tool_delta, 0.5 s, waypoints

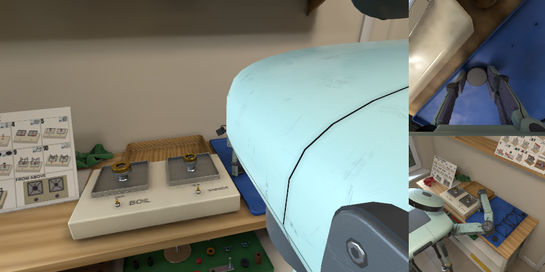R 106 415 686, 0 100 0, 55 0 83, 42. Base. Camera 443, -1 39 92, 100 4 0

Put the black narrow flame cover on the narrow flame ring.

R508489369500499507495
